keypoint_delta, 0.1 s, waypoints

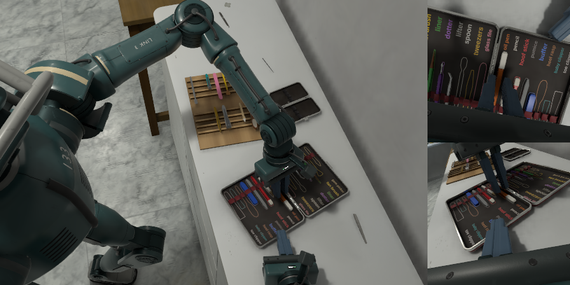R 167 929 322, -4 39 92, 100 -1 5, 0. L 175 928 440, 15 96 -23, -85 1 -53, 13. Base. Camera 1747, 1 85 53, 100 -1 0

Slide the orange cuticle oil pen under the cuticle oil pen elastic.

R500504500494503499503503499 L504500494499500501499500501 B500500500
